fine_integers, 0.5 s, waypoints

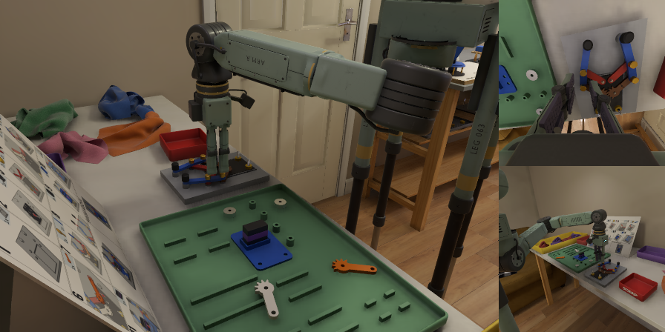R 600 -263 73, 0 0 -100, -49 -87 0, 27. Camera 1118 265 436, -68 -57 -45, -64 76 1
60042,-26332,7343,-30336,8032,-15,2655

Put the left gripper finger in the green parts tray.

59909,-26642,4529,-30387,8041,-20,2655
